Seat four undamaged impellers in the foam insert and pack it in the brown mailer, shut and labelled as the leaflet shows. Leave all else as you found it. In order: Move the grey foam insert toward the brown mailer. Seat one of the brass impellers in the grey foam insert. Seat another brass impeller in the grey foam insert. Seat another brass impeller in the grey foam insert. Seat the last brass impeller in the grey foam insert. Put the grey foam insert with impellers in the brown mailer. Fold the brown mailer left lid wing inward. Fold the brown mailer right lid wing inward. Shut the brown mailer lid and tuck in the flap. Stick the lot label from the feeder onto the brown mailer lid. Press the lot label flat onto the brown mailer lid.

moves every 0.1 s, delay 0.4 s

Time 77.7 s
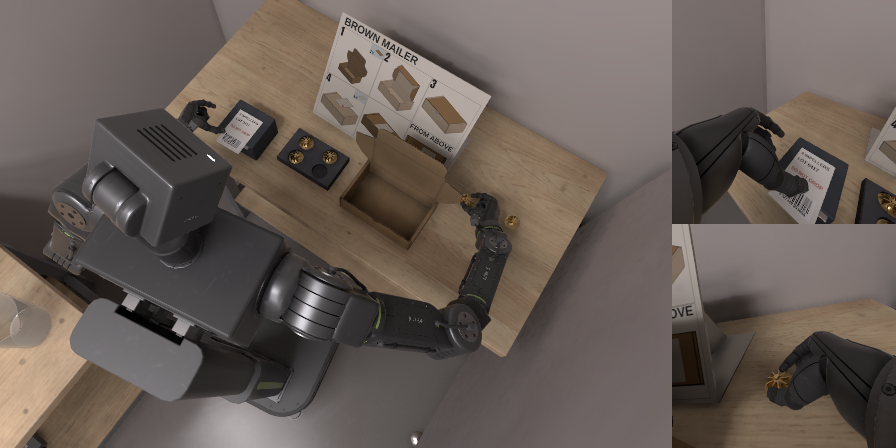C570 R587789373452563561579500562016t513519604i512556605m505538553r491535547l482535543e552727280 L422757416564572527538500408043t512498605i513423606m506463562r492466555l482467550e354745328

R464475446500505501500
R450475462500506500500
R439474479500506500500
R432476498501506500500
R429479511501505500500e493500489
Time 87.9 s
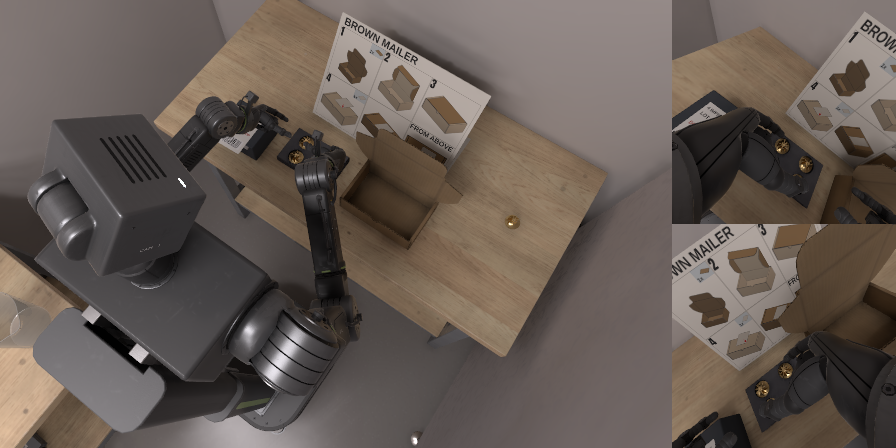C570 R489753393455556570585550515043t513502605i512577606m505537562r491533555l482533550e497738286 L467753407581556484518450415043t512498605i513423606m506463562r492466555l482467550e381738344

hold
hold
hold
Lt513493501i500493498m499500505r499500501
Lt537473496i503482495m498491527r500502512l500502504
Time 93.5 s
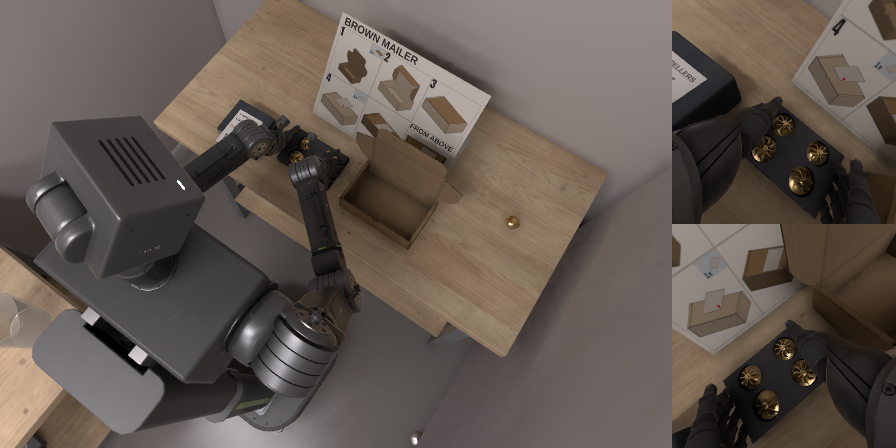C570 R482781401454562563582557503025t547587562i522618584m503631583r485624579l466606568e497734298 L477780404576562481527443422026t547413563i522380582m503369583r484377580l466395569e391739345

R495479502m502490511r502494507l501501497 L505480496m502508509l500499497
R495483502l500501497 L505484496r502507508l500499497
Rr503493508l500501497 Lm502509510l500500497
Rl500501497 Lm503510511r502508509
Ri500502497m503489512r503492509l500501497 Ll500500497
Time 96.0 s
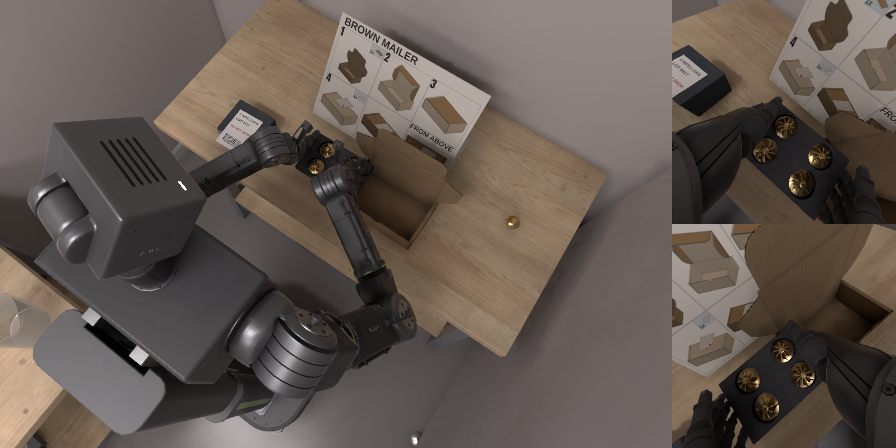C570 R500759382456563564583556501025t547587562i522619584m503630584r485623581l467602574e522729285 L493758387575563482529444422026t547413563i522380582m504370584r485377581l467399574e397739349

R535498475503498503500m503480517r504487512e521484466 L549499465r504514513l499498497e539485517
R534499476i501500500l499501499e520483468 L548499466l499498496e541486510
R534499478l499501499e515485470 L548499468498503497500m502519516l499498496e542488500
R529500486i500500499m503480517r504487512l499501499e509490480 L543500477l499497495
R522501497e505495492 L536500487m502520517r504515514l499497494
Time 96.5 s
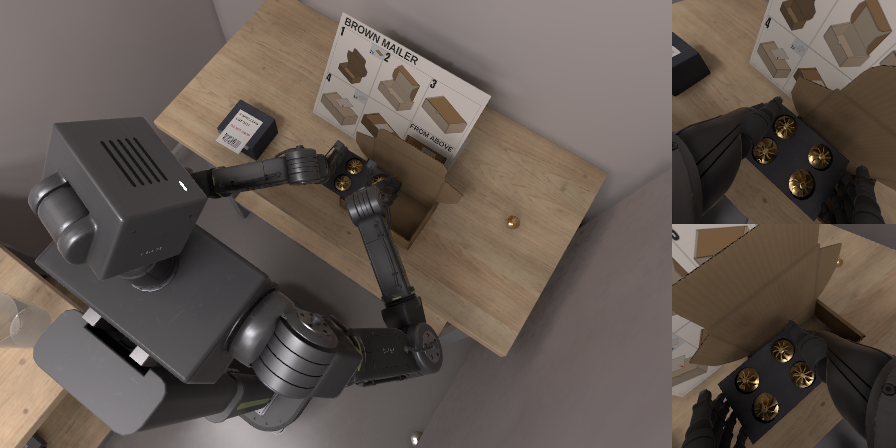C570 R517759371456563564582557501025t547587562i522619584m503630584r485622581l467601573e532725270 L510759375576563482528444422026t547413563i522380582m504370584r485378581l467399574e409735357

R511500505i500501499m503479518l499501499e502498501 L525500494l499496493
Ri500504495r504486512 L515499497497503496500l499496493
R495499506l499501498 Ll499496493
R492498505m503478518 Lm502520517l500498497
Ll501500500
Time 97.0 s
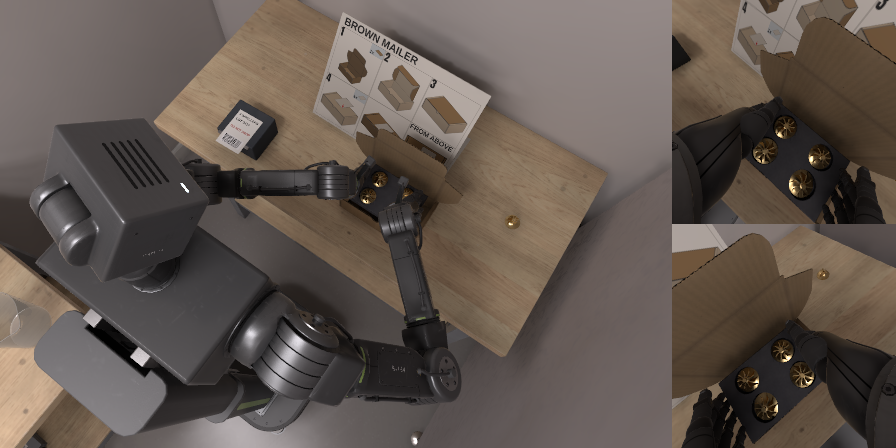C570 R532760363456563564582557501024t547587562i522617586m503630584r485622581l467602573e538719259 L525760368575564482528444422026t547413563i522380582m504371585r485378581l466397572e423730359

Rm503478518l499500500 Lm502520517r504515513l500501501
Rr504486513l500501500
hold
Rm503478518l500501499 Lm502520517l500499499
R490498505503498503500l500501498
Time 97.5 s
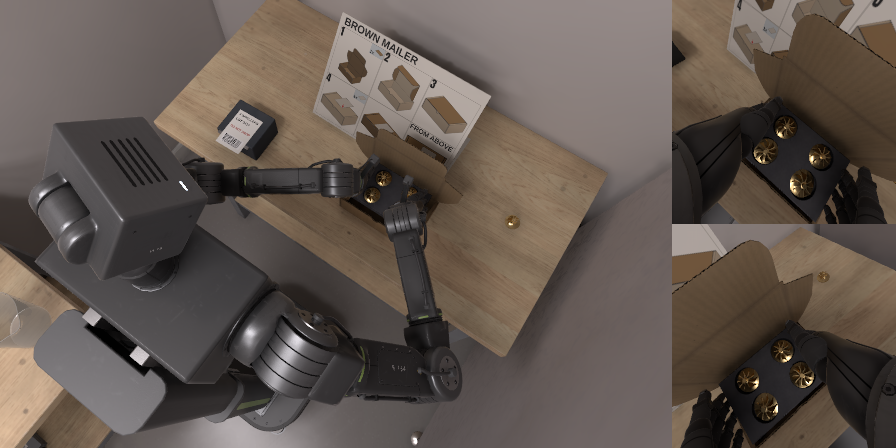C570 R534760364456563564582557501025t547587562i522618584m504629585r485622581l466603571e539719260 L527760368575563481528444422025t547413563i522380582m504371585r485378582l467395570e425730359

R490500505m503477518 L506499494l500499498
R491504505l500500499 L507503494r504514512
R492510506502498503500 L507509495
R492518505m503477518l499501499 L506518496499503497500l500501500
R492525505502498502500l499500501 L504524496
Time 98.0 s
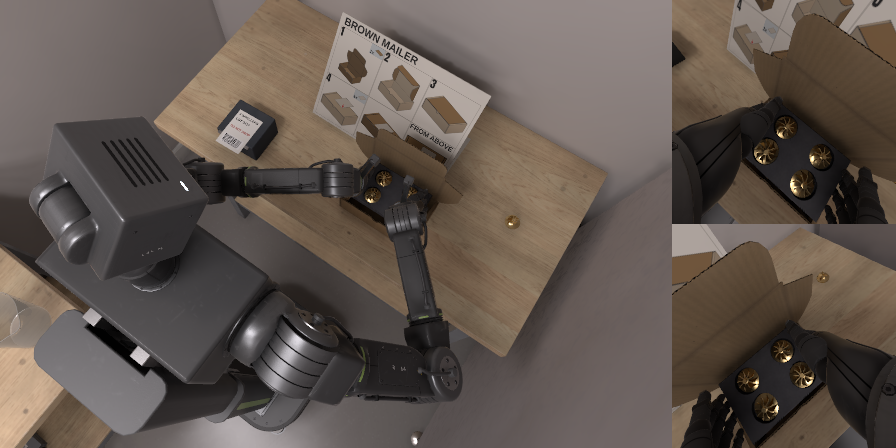C570 R534760364457563564583556500025t547587562i522618584m504629585r485622582l467604571e539719260 L527760368575563481528444422025t547413563i522380582m504371586r485379582l466396571e425730359

R493529503 L503529496499502498500l500500499
R493531502501497501500i501502497m502478518l500499502 L502530496499502498500r504513511l499499498
R494529502i501500500 L502528496499502498500l499498497
R494525502501498501500 L501524496499502498500m502519515l499498496
R494520502r502489509l500501499 L501519496499502498500l499498496e502500499
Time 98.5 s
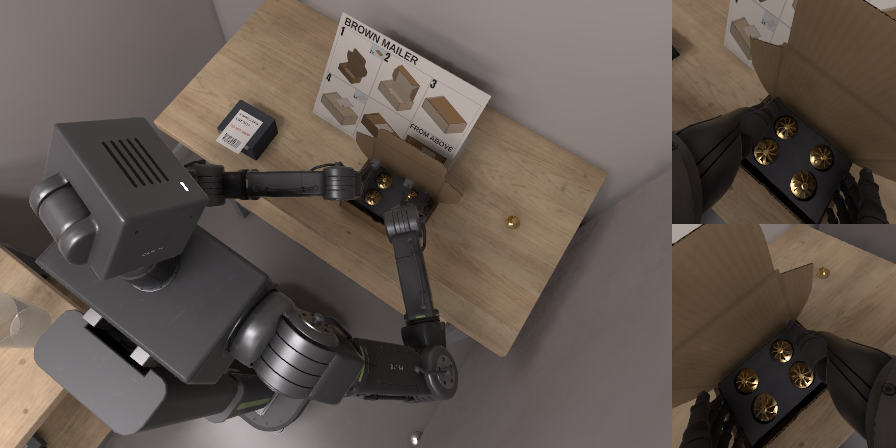C570 R534766364457563564583556500024t547587562i522619584m504629586r486621583l466604570e537720260 L527766369575564481527444422025t547413563i522380582m504372586r485379583l467398574e426730358

R494514502r502489509 L501513496m502518514l499498496
R494508501501498501500i500501499r502490508 L501507498499502498500m502516513l499498496
R496504501m501481514 L500503498m502515512r504510508l500500499
R497501500m501482513l500499500 L499500499r503509507
R498500500i500501498m501483512r502492506e504497501 L499500499m502514511r503508507l501500500
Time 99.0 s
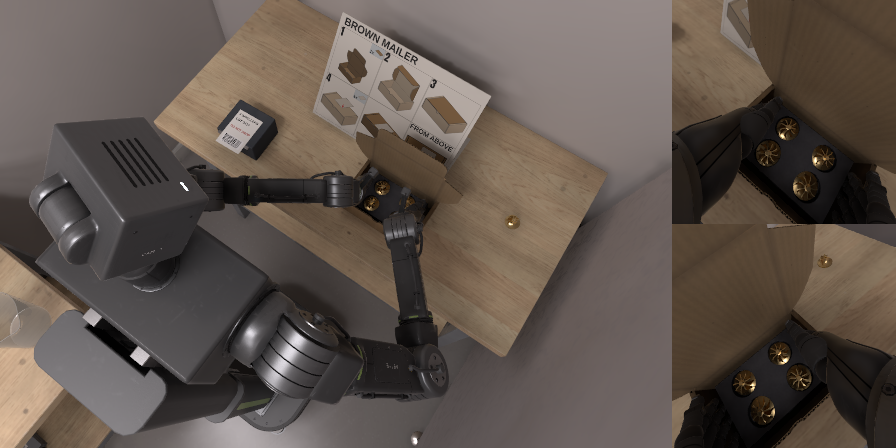C570 R535777363458564564583555500022t547587562i523618585m504625590r486618586l466604571e534723261 L526777369574565482528445421024t547413563i522380582m504374589r486382585l467398573e425731355

Ri500502497m501484512r501493505l500500499 Lr502507506l500498497
R498499500i500501499m501485511r501494504l500501499 L499500499m501513510r502506505
Ri500500499m501486510r501496503l500502498 Lm501512510r501503503l499498496
Ri500500499m501487510r500497502 Lm500511509l499498497
Ri500502497m501488509r500498502l500501499 Lm500511509r501502502
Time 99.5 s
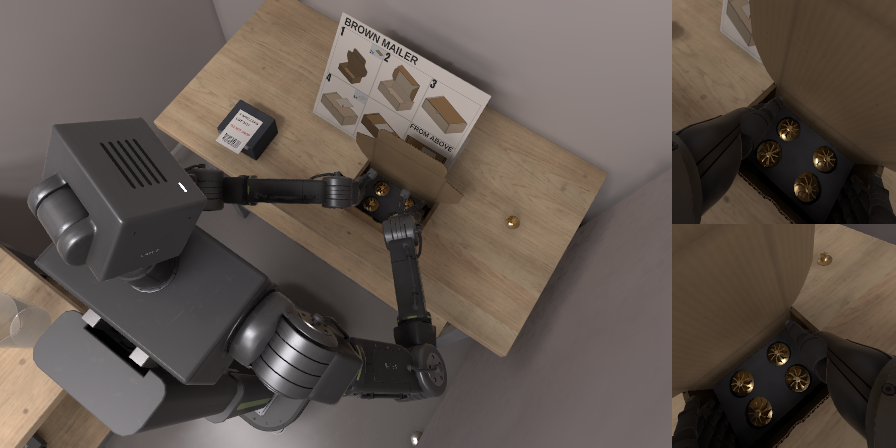C570 R535778363458565563584555500022t547587562i523618585m504624591r487616588l467601573e533724261 L526778370574565481528446421023t547413563i522380582m505375590r487383587l467399574e425731356

Rm501489508r500499501 Lm500510509r500502502
Rm501490508r500500501 Lm500510508r500502501
Rm501491507r500500499 L500500499499501499500r500501501
Rm501492507r500501499 Lm500509508r500501500
Rm501493506r500501498l500501498 Lm500508507r500500499
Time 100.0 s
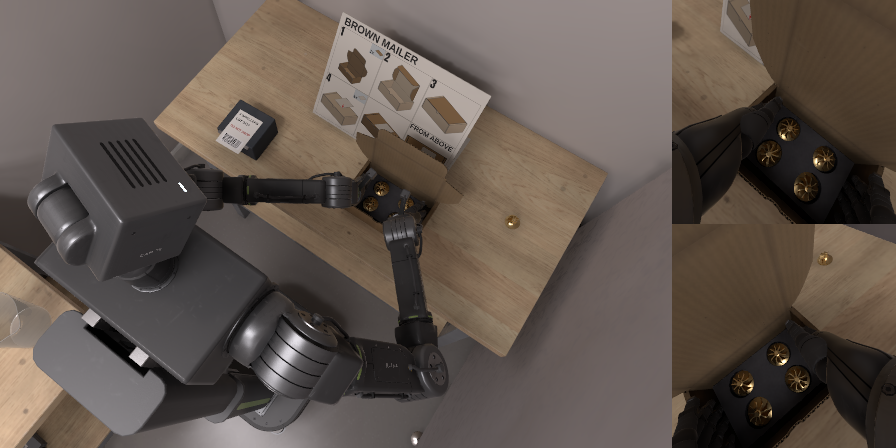C570 R535778363457565563584555500022t547587562i523619582m504623591r486616588l467603572e534723261 L526778370574565481528446421024t547413563i522380582m505375590r487382586l467398574e425731356

Rr500502497l500502498 Lm500507506r500499499
Rm501494505r500502496l500502498 Lr501500500
Rm501494505r500503496 Lm501506506r500499499l500501500
Rm501495504r500503496l500501499 Lm501505505
Rm501496503r500503495 Lm501505505r500498498
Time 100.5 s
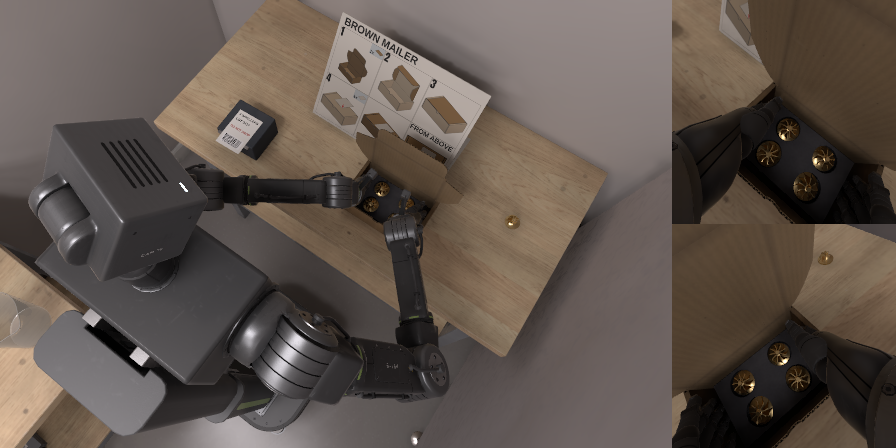C570 R535778363457564563583555501023t547587562i523620581m504625590r485618586l467602573e534723261 L526779370574565481528446421024t547413563i522380582m504374589r486382585l467398573e425731356

Rm502497503r500503495 Lr500498498l500497496
Rm502498502r500503495l500499501 Lm501505505r500498498l499496495
Rm502498501 Lm501505504l499496495
R498499500m502498501r500502497 L498499500m501504504r500499498l499498497
R498499501m502499500 Lm501503503r499499498
Rm502500501 Lm501502502r499498497l500501500
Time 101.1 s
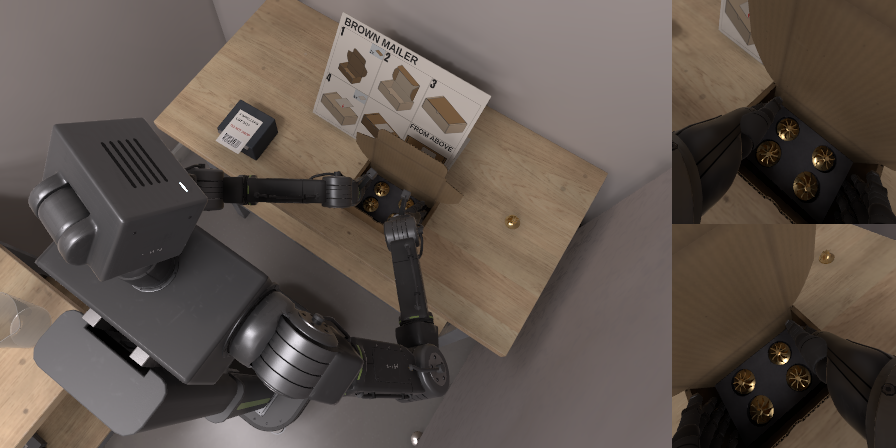C570 R535778363456564563583556501024t547587562i523620581m503626589r486620585l467605570e534723261 L526778370574565481527445421024t547413563i522380582m503374589r486380584l467400575e425731356

Rm502500501 Lr499497496
Rm502499501 Lr499497496l500498498
Rm500498502r499500499 Lm501501501l500497496
Lr499498498
Rm499500500r500502498 Lm501500500
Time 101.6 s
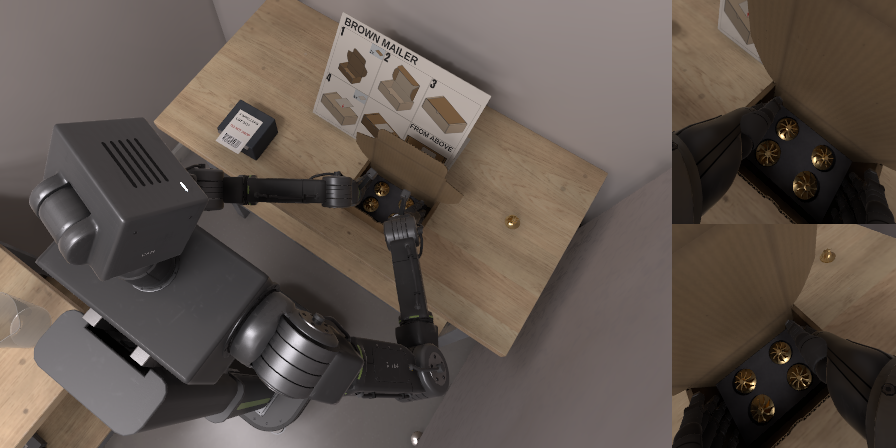C570 R535778363456564563583556501024t547587562i523620581m504627587r486620584l467603571e534723261 L526778370574564480527445421024t547413563i522380582m503373588r486380584l467399574e425731356

R497499500r500502497 L499498499
R496498501m499500499r500502497 L501498498m500500499r499498498
R495495502m499500499r500503496 L502495497m499498498
R495491502m499501498r500502498 L502491497r500500499
R495486501m499502497r500501498 L501485496r501501501
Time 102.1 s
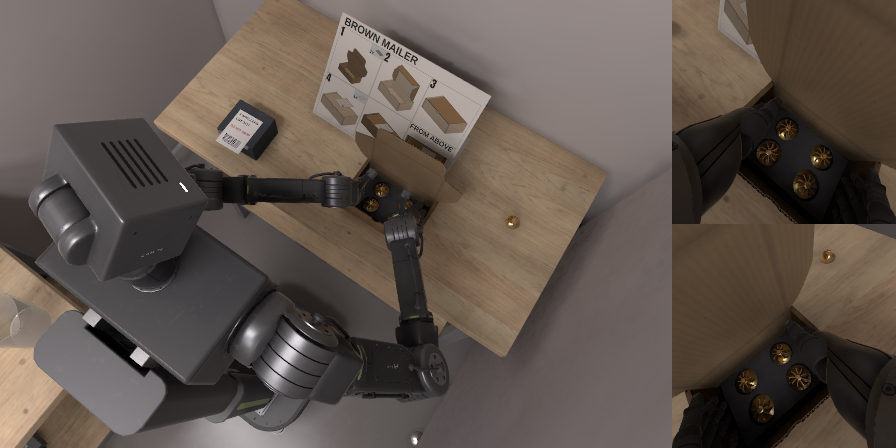C570 R535778363456564563583556502024t547587562i523620581m505626589r485620585l467603572e534723261 L526778370574564480527445421024t547413563i522380582m504373588r485378582l467399574e424731356

R495482500 L499477495500500499500r501501502
R492479502502500503500m500501500 L495468494500501498500
R486477506505500507500m500500501 L489459494500503496500e486500510
R478478511509500512500m500500501 L481460498501506492500e473502515
R472481516512500517500 L471467503502510487500e456504519
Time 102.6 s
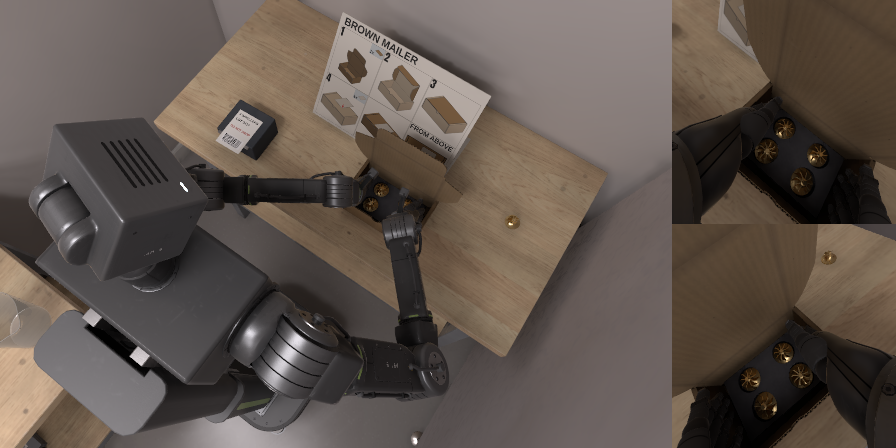C570 R534776364456564563583556502025t547587562i523620581m504628586r485621583l467603571e534723261 L527776369574564480527445421025t547413563i522380582m504371586r485377580l467399574e425731356

R469488518513500519500 L464477508503514484500e443504521
R471495519513500518500 L460483511503516481500e436500521
R477506514511500514500 L459486512503517481500e434495521
R486515509507500509500 L459487512503517480500l500501500e434490520
R493520503 L460488513504517480500e437484521
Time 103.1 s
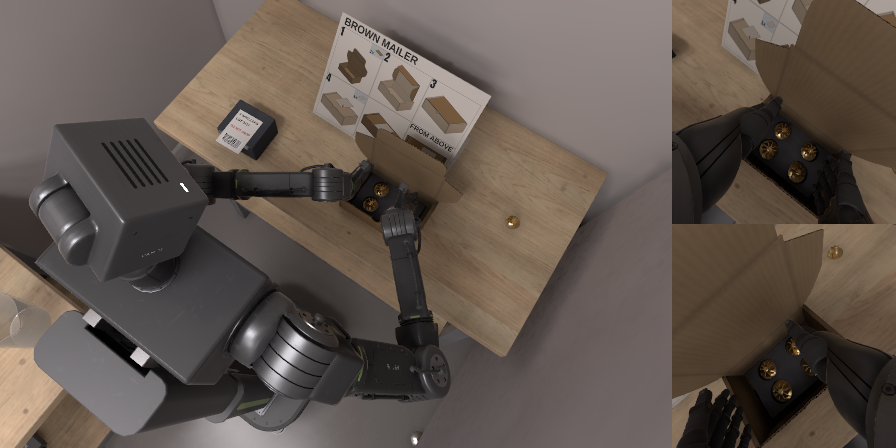C570 R528768367450554568577564506025t547587562i523620581m504629586r485622582l467603571e534723261 L523763367577559477519444419025t547413563i522380582m504371586r485378582l467398574e418732360

R497520500 L462488514504516480500e442479522
R498517499 L465489517504517480500l499497496
R499514499r499500501 L470490522504517480500
R499511499r497501499 L479492530505517481500
Rr496502498 L489494539506516481500
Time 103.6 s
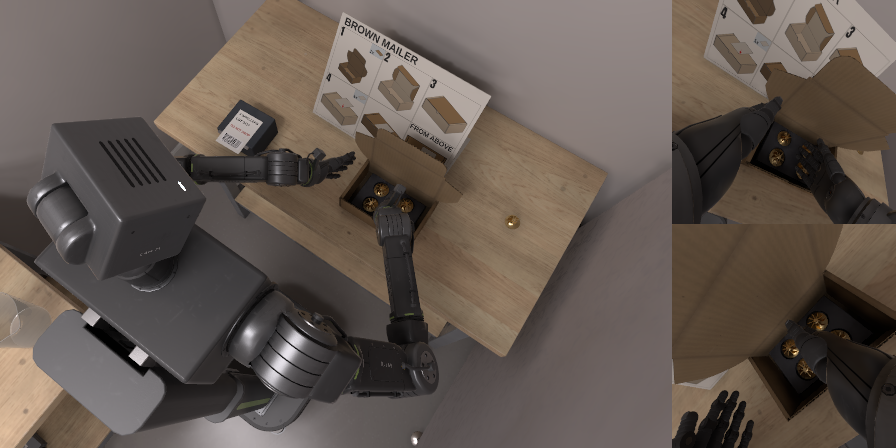C570 R520770373442534574564575515025t547587562i523620581m504629586r485622582l467603571e530726262 L508756372583540462487447416025t547413563i522380582m504371586r485378582l467400576e393730368

Rm500499500 L502495545507515483500
R500504500r495503496 L513496547507512485500
Rm499501499r494503495 L520496540506509489500
Rm498501499r493504495 L523497527
Rr492504494 L519497513
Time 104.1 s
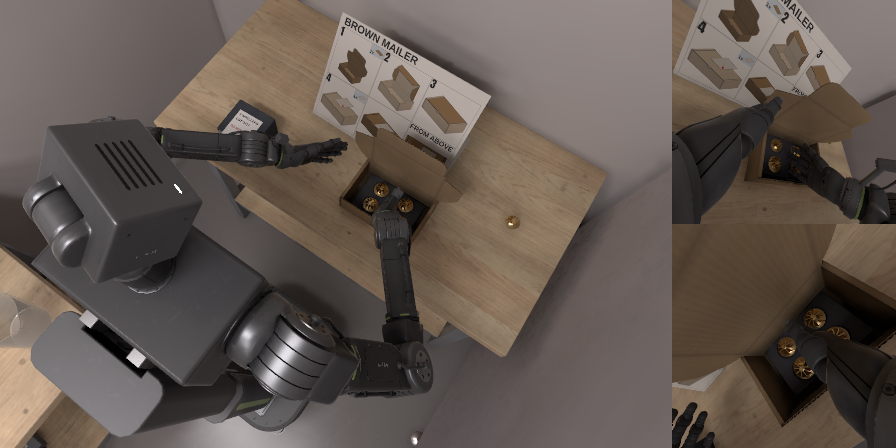C570 R520774373442535574565575515025t547587562i523620581m504628587r491620585l467603571e529727263 L498752379580522444455460420025t547413563i522380582m504371586r485378582l467399574e380718380

Rm498502498r491504493 L512498505
Rm498502498r491504493
Rr490504492 L502500500
Rm498502497r489504492
hold
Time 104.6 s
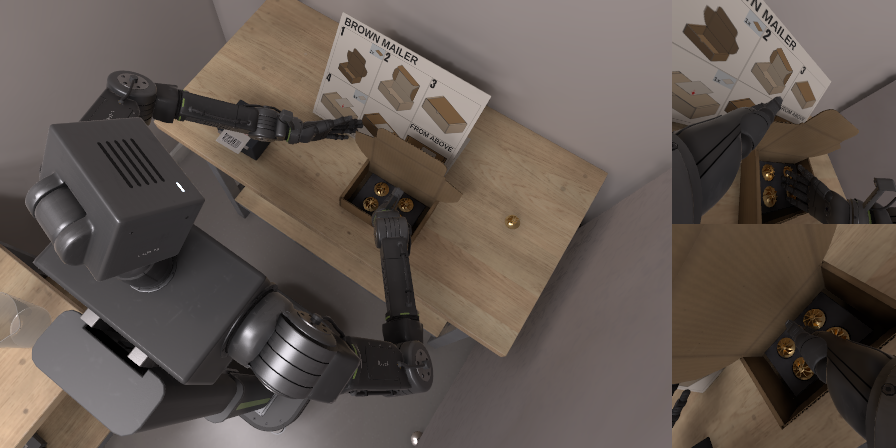C570 R520774373443536574565575515025t547587562i523620581m504628587r490619585l467603571e528727263 L505751392575514436441472424025t547413563i522380582m504371586r485378582l467399574e394703394

Rr489503494
Rr488504493
Rr488503495 Ll500501500
Rm499500499r487503496 L501500499
Rm499500500r487503496
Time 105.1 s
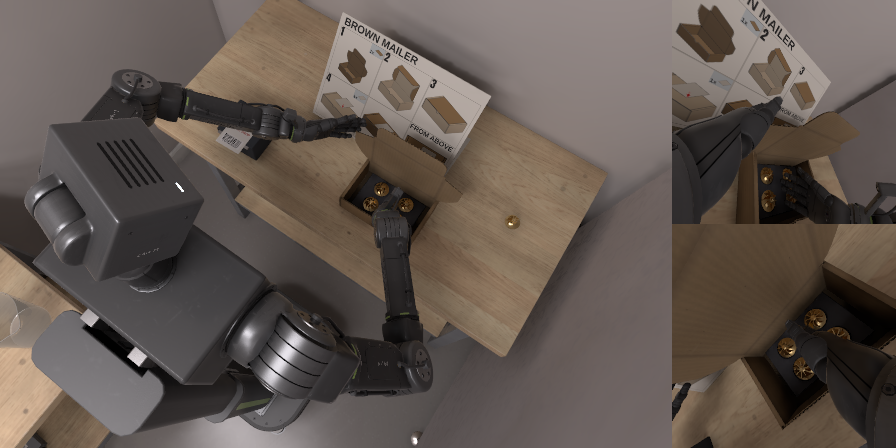C570 R520774373442535574565574515025t547587562i523620581m504629585r489620582l467603571e529727263 L506751393575514436441473424025t547413563i522380582m504371586r485378582l467398574e395703394

Rr486503496 Ll499497496
Rm500501500r485505494
Rm500499501r485504496
Rr485504495
Rm501499501r485503495
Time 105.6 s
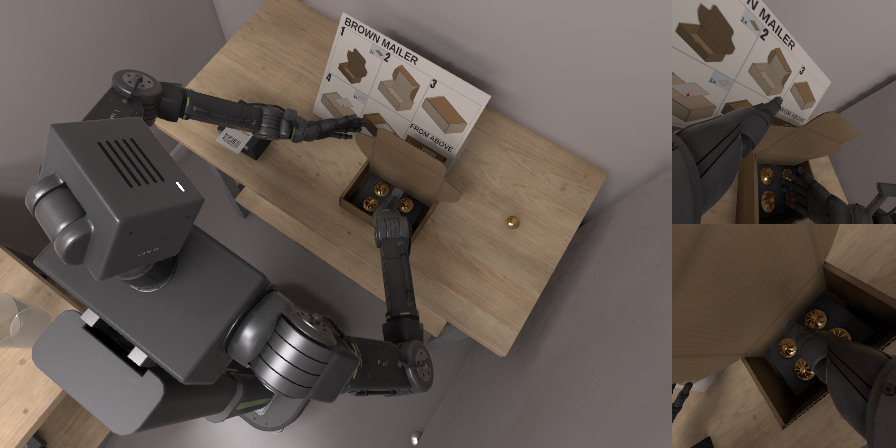C570 R520774373442535574565574516025t547587562i523620581m503629584r488619581l467603571e529727263 L506751393575514436441473424025t547413563i522380582m504371586r485378582l467401576e395703394

L500500498
Rr484503495 L499500492500498500500l500498497
Rr484503494 L498500483500497500500
Rr484504493 L495500474500495500500
Rr484504491 L494499467500494500500
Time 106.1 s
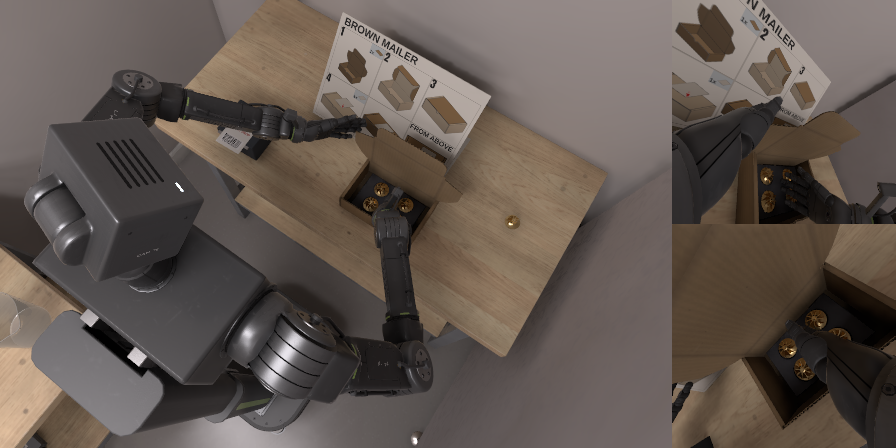C570 R520774373442535574566574516025t547587562i523620581m503629585r487620583l467603571e529727263 L506751393575514436441473424025t547413563i522380582m504371586r485378582l467399574e396703394

Rr484504492 L495500464500493500500r500502502
Rr484504491 L498500462500492499500r500503503
L504501462500491499500r500503503
Rr484504492 L510501463500491499500r501503503e501547435
L517501466500492500500e511538441
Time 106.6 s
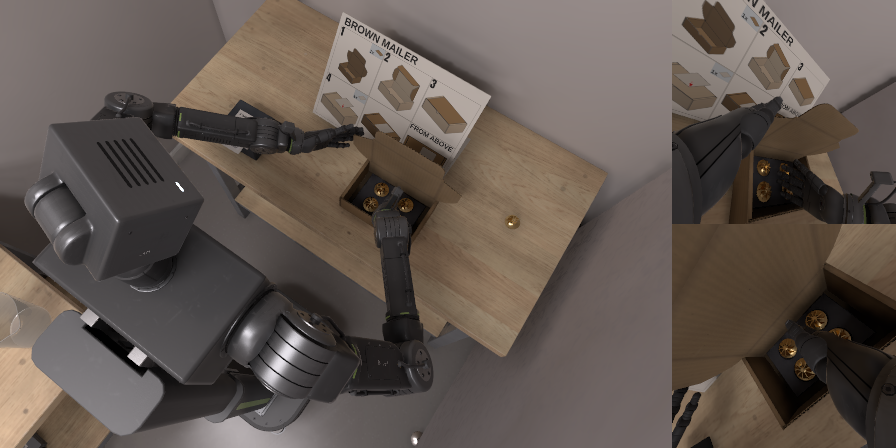C570 R520774373442536574566574516025t547587562i523620581m504629586r486620583l467603571e529727263 L505751385579515440445472421025t547413563i522380582m504371586r485376580l467399574e390712388

L523501470500493500500r502502503e520529451
L529499478i500499499m500501500e527520466
Rr484504491 L534498486m500501501r501502502
Rr484504491 L538497496m500503503r500501500
Rr484504490 L538498503m500504505r499499499
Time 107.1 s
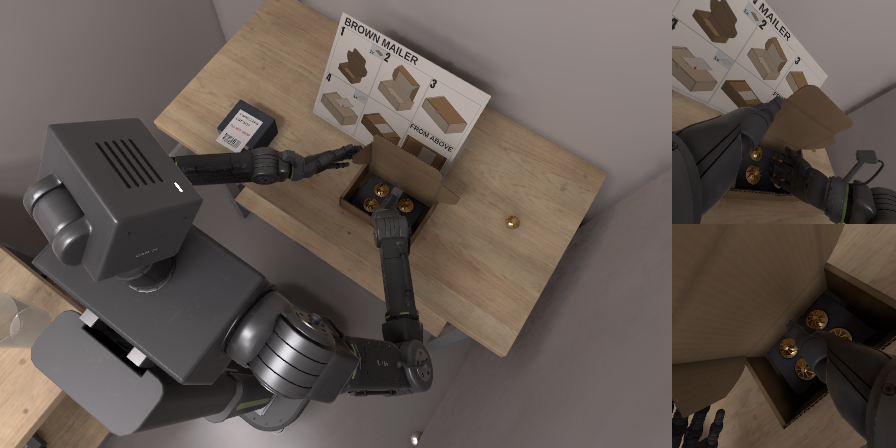C570 R520774373442535574566574516025t547587562i523620581m504629586r486621583l467603571e529727263 L507752372585515449454473415026t547413563i522379581m504370584r484377580l467398574e385731364

Rr484504491 L533498509l500501500
L525499511m500504506
Rr484504492 L515499508
L508500505m501503503l499497496
Rr484504491 Lm501502502
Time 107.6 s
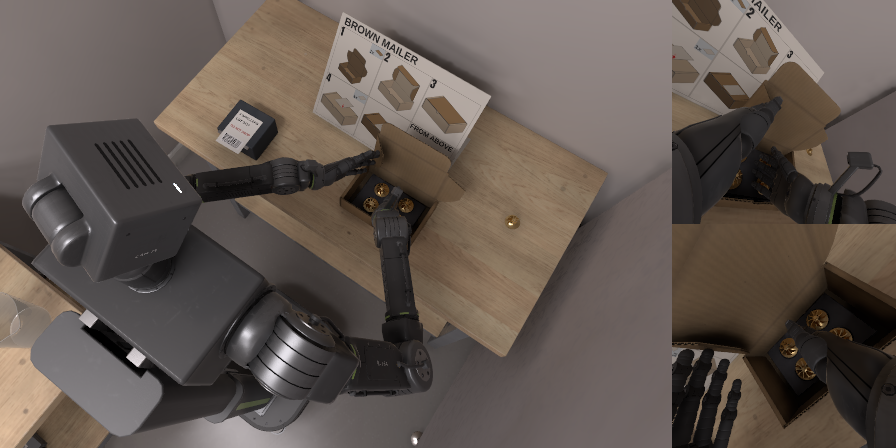C570 R520774373442535574566574516025t547587562i523620581m504629586r485621582l467603571e529727263 L519751369587515452457473414027t547413563i522378580m503369583r485378582l467398574e397736356

Lm501499499
Rr484503492 Lm501500500
Rr484502494 Lm501499498
Rr483504490 L499499499
L494499494m501499499
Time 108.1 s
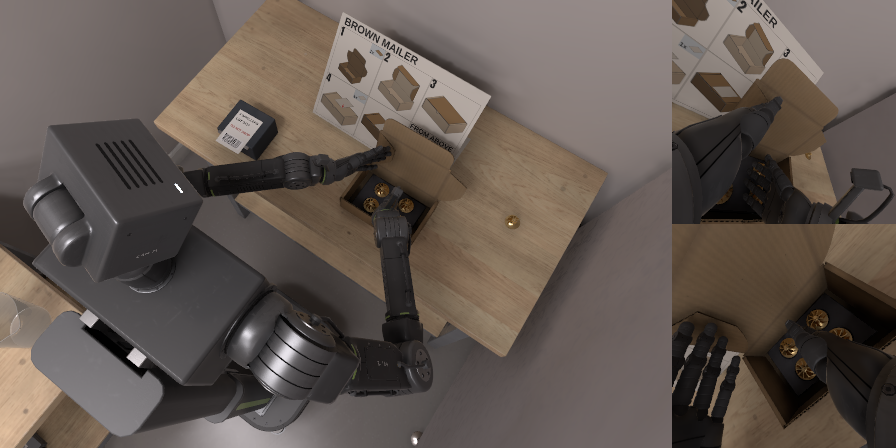C570 R520774373442535574566574516025t547587562i523620581m504629586r485622582l467603571e529727263 L524751371586515452457473414025t547413563i522378580m503374589r485378582l467399575e403735359

Rr484505489 L487500490m501499499
Rr484502493 L477501488m501499498
R499503497r484504489 L469501489m501498497
R499494495r484502493 L465501496m500497497
R499483493r484505488 L466500502499501500500
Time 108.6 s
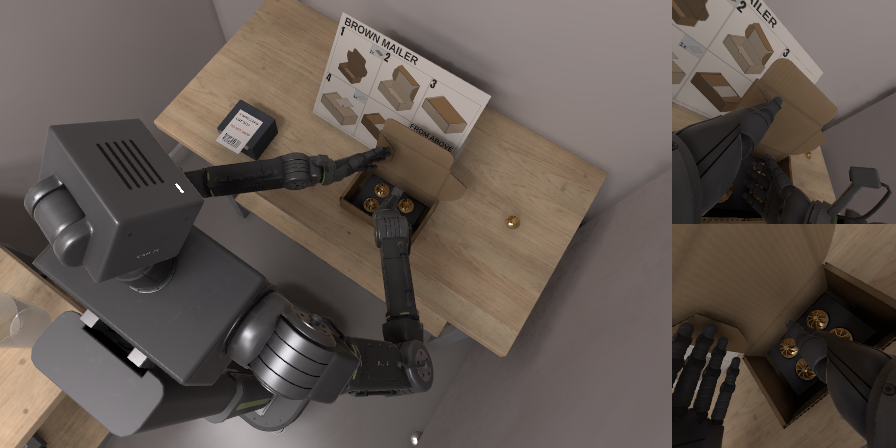C570 R520774373442535574566574516025t547587562i523620581m504629586r485621583l467603571e529727263 L524751371586515452456473414025t547413563i522378580m503373588r485378582l467399574e403735359

R500468490500499503500 L475500503496500504500
R504456487500497502500r494503493e521481486 L486499497493498509500
R512453481501491501500r509500502e532470483 L499500488490497514500m499501501e506503492
R521459474501484499500r513498505 L509501481488495516500e518507484
R530471469501479499500r511499503 L518503480486493517500e530509480
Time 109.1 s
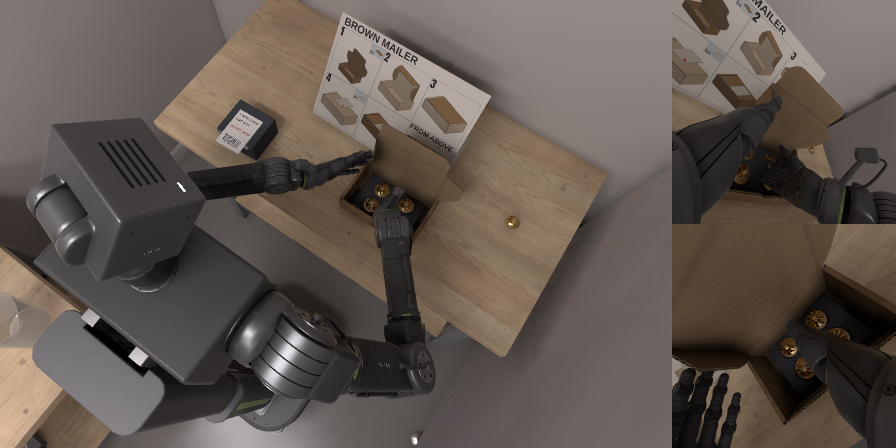C570 R520771372442535573565575515025t547587562i523620581m504629586r473623578l467603571e529727262 L512752369586515452457472414026t547413563i522378580m504370585r485378582l467399574e392736356

R536480468502476499500r506500500 L524506481485491516500l500501500e539509475
R538486468502474498500r503500500 L531509484485488515500i500501501e546506478
R539488468502473498500r501500500 L536511488485487514500e551501485
R538489468503473498500 L541512492485485512500l500497496e555497487
R537489468503473498500r500500499 L542513494485485511500i500501500e557494487
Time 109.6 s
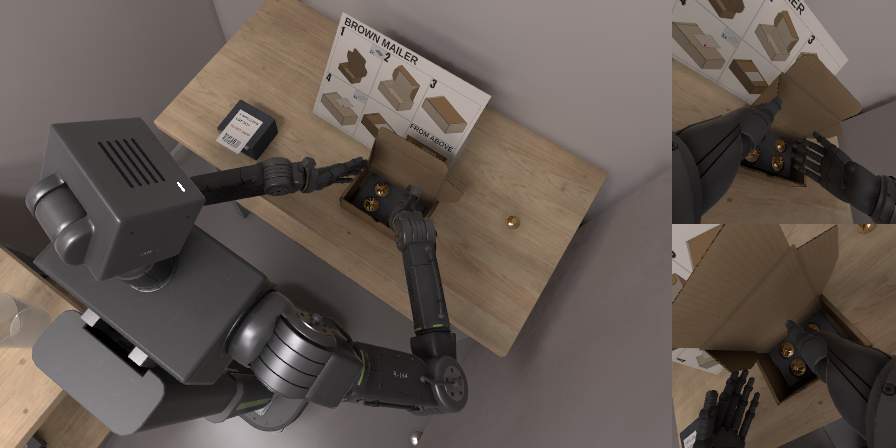C570 R526756363431535563561575526025t547587562i523620581m504629586r484620584l467603571e540716255 L513752364585524454469452418026t547413563i522378580m503371585r485378582l467398574e393737353

R536489469503473498500 L542515494485485510500e555489492
R536489469504474498500 L539518494487486510500e550486500
R537490472508477498500 L530523494490489507500e539485507
R537492477513481498500r499505494 L520527495494493505500e527488510
R532495486518490499500 L511529496i500500501l499498497e516490511
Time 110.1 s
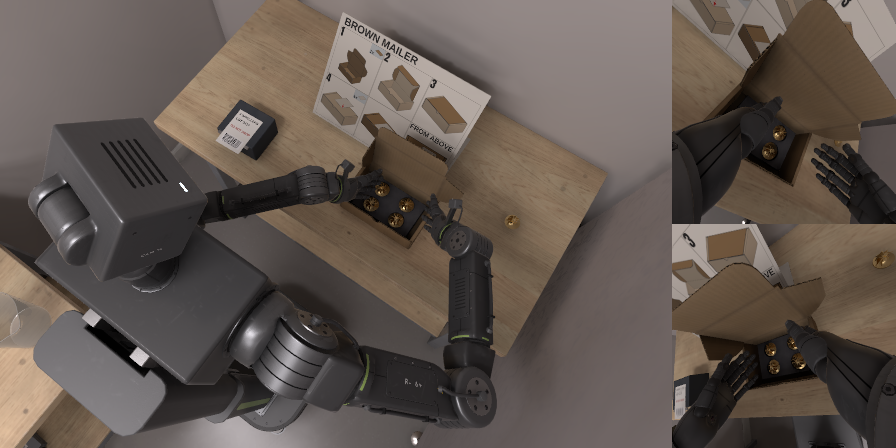C570 R541752350414536536550572548025t547587562i523620581m504629586r486618587l467603571e548705251 L529758361588531464493432427025t547413563i522380581m503371585r485378582l467399575e413738345

R526498494522498500500 L505529497e511492511
R520501501523505501500r500503496 L502524498i500499500e507494510
R516503506524509502500 L499519499e505495509
R513504509523511502500 L498514500e504496508
R511505513523512502500 L498513501i500501500e503496507
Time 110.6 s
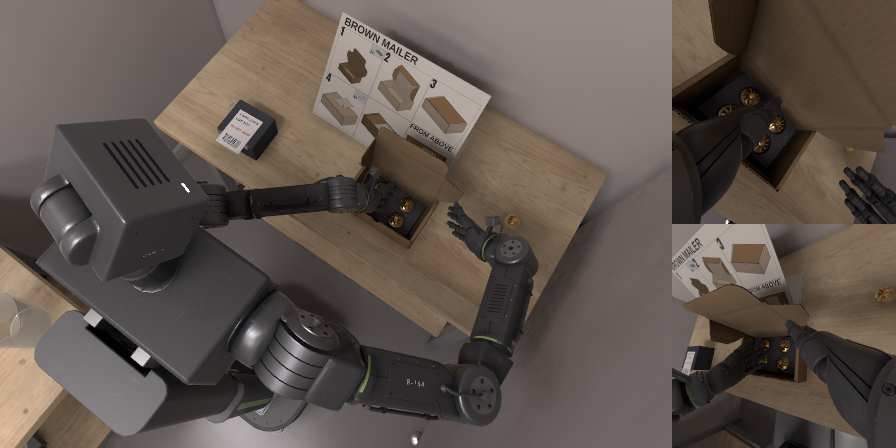C570 R555749340408534519537562569025t547587562i523620581m504629586r485619586l467603571e549703253 L540768359589534470507424435025t547413563i522380581m503371585r485378582l467399574e427734347

R509506519522512502500 Le503497505
R506505524520511502500 Lr496499498
R501504527514507502500 Lr493499498
R497502525 Lr492497497
R496500518503502501500 Lm499499499r491498498
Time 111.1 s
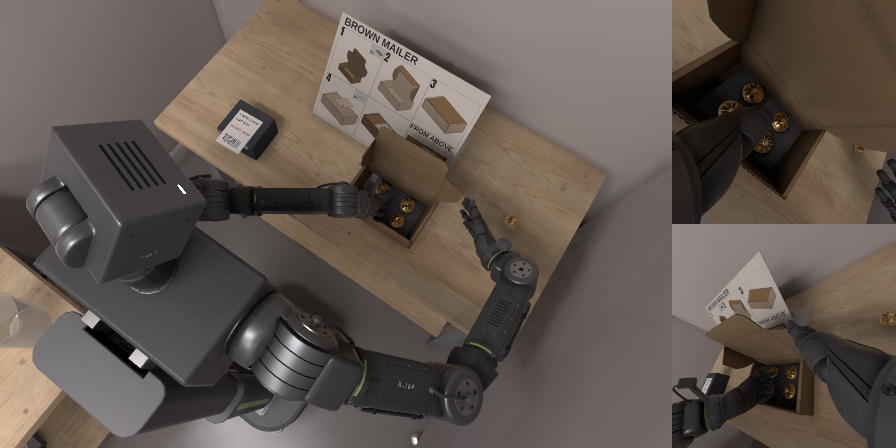C570 R562750344411523538545539581025t547587562i523620581m504629586r486619585l467603571e544710253 L540774358589535471508425434025t547413563i522380582m503371586r490380584l467399574e429732350

Lr490497496
Lm499499499r489498496
R499500501 Lr489496495l500501500
Lr488497496
Lm499499499r490497496l500498497
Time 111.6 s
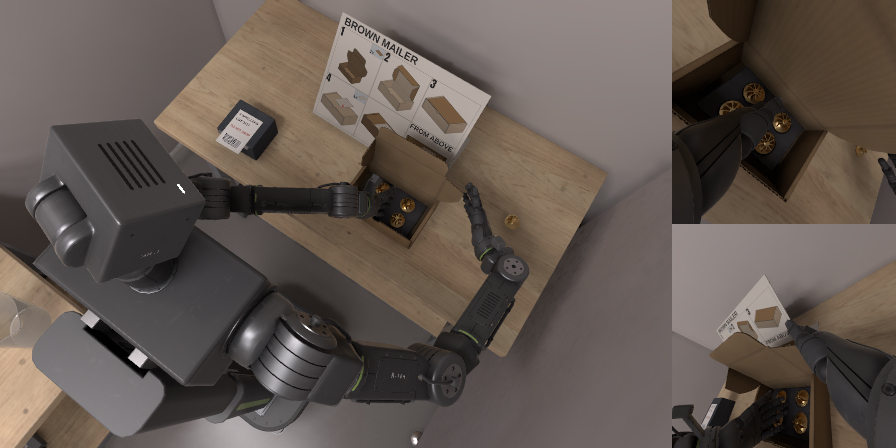C570 R562751353414514548550527582025t547587562i523620581m504629586r485619585l467603571e540717261 L540774358589536471509426434025t547413563i522380581m504372586r491381585l467398574e429731351

R498499500 Lm499499499r489496495
R492499498
R485500495500502500500 Lr488496495
R478500489500504500500 Lm499499499
R473500484500506500500 L498504500r487496494
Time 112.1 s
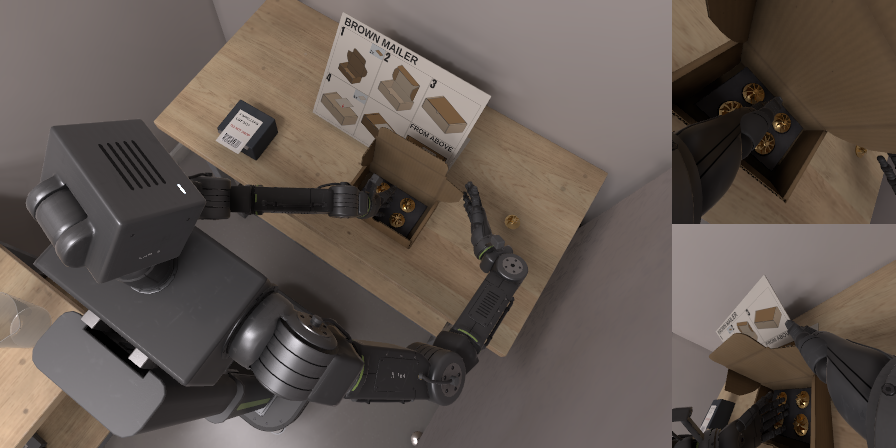C570 R562751353414514549551527582025t547587562i523620581m504629586r485619585l467603571e540717261 L540774358589536471509426433025t547413563i522380581m504371586r490381584l467400575e429731351

R467500483500506500500r500502497 Lm499499499r486496494
R463501486500507500500 Lm499500500r486496494
R460501491500507501500r500500499 Lm499500499r485496494
R459500497501507501500r500497502 Lm501500500
R459499504501506501500r500499499 Lm501501501r484496493
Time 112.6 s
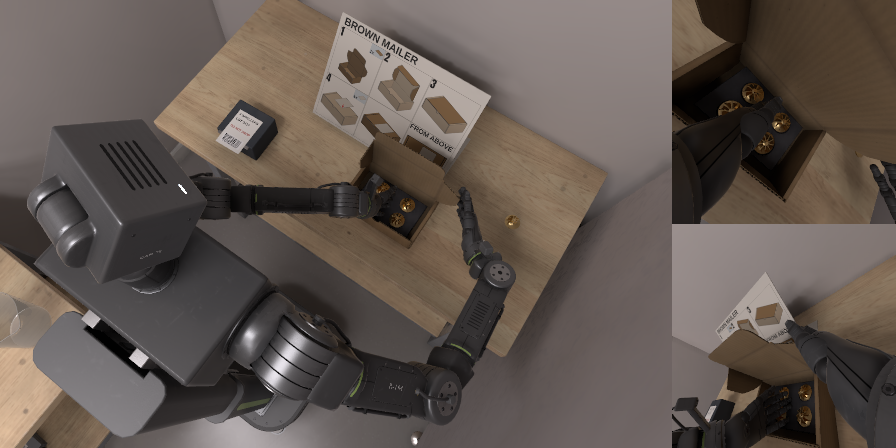C570 R557751350416515553555527579025t547587562i523620581m504629586r485621583l467603571e538718253 L540774358589536471508426433026t547413563i522380581m503370585r490380583l467399574e429731351

R462499510501505501500r500500498 Ll500501500
R468498518r500501497 Lr483495492
R475498525r500500499 Lr482495491l499498497
R483497533500500500500m500497504r500500499
R490497536i500498502r501500500 Lr482497493
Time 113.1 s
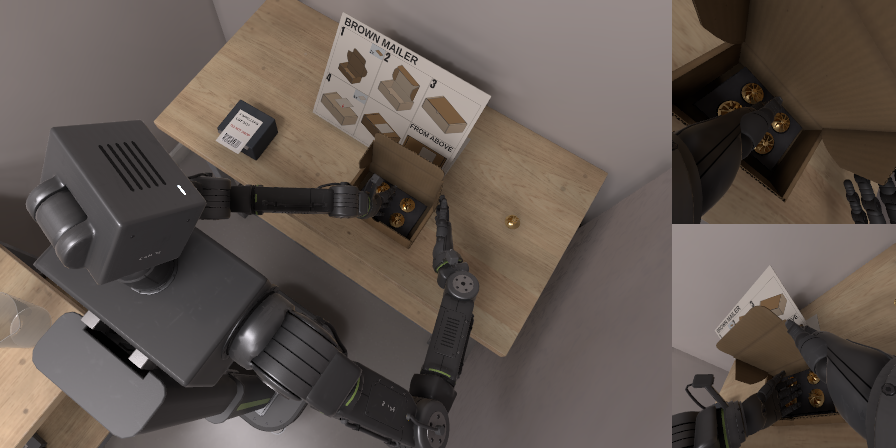C570 R542752348422515561563527573026t547587562i522621581m504630584r485621583l467603571e532719240 L540774358589536471508426433025t547413563i522380581m504371585r489380583l467398574e429731351

R497498533m500496505r501500500 Lr481498493
R502499527r500503496 Ll500498497
R503499517i500501500 Lr481496491
R502499509m501498502 Lr481495490
Lr481495489
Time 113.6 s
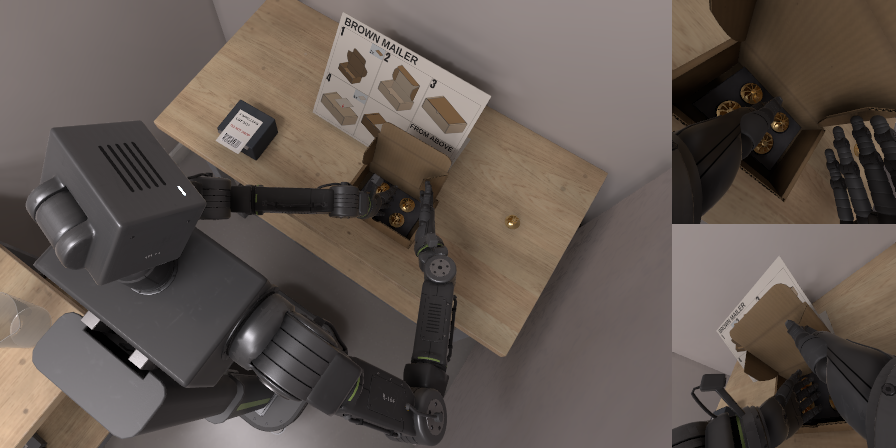C570 R535751358424514563564527571026t547587562i522620581m503631584r486618586l467603571e531721244 L541774358589536471508426433025t547413563i522380581m504371586r487379583l467399574e429731351

Ri500500499 Lr480496489
hold
Ri500501498m502500499 Lr480496489
Ri500501499m502501499 Lr480497490
Ri500502498 Lr480496489
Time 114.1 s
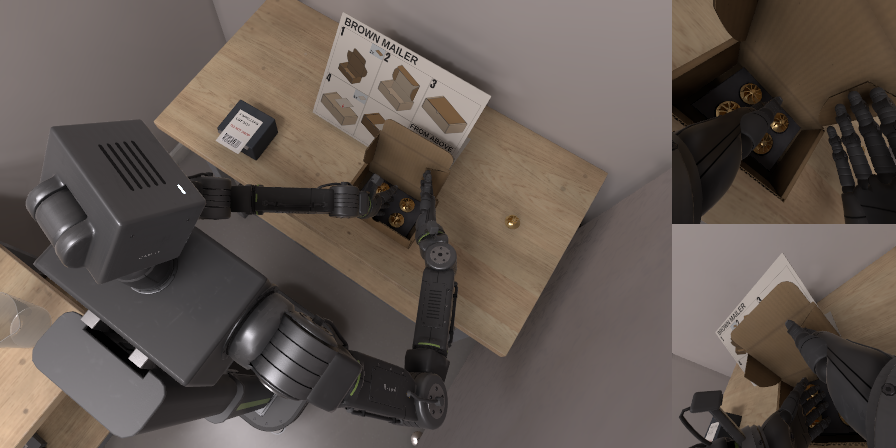C570 R536751364424514563564527572025t547587562i522621581m503627588r486619585l467603571e533722250 L541774358589536471508426433025t547413563i522380581m504371586r486378582l467399574e429731351

R499500501m501502498
Ri500502498 Lr480496488
Rm501502497 Lr480495487l500501500
R500500501 Lr480496489
Rm500503497 Lr480496488l499498497
hold
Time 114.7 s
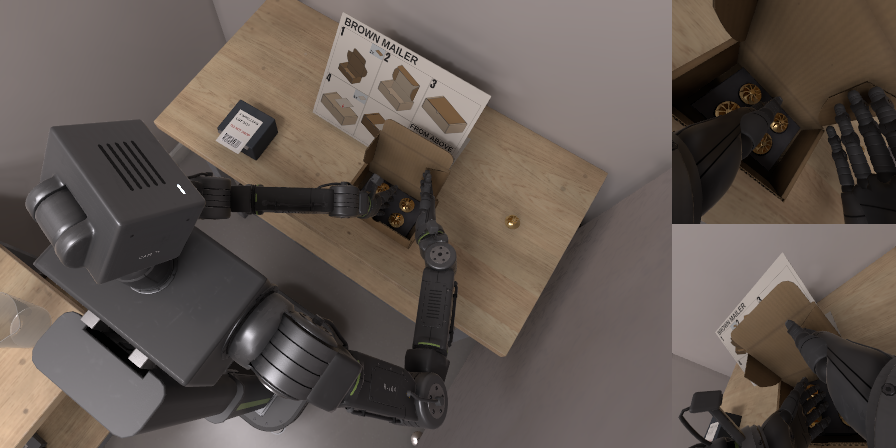C570 R536751364424515563564527572025t547587562i522621581m504627588r486619585l467603571e533722250 L541774358589536471507427433025t547413563i522380581m504371586r486378582l467398574e429731351

hold
R497500493e501497493
R495500485e500496485 Lr480497488l500498497
R496501474m500502498e498495476 Lr481497488
R501500468m500502498 L495505500r481497488
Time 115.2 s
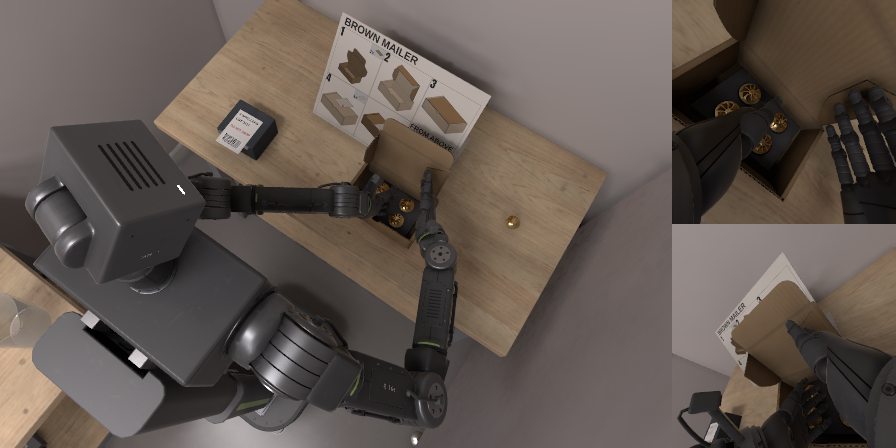C570 R536751364424515563564527572025t547587562i522621581m504628586r486619585l467603571e533722250 L541774358589535471507426433025t547413563i522380581m504371586r485378582l467399574e430731351

R510500466 L493497500r481497488e493501506
R518500469500499499500m500502498 L489486500r481497488e489501509
R519497477500496494500 L485473499r482497487e484502512
R516495484500494487500m499500500 L482461498498500498500r487498489e480503513
R509492490499492481500 L477456497502505496500r504501501
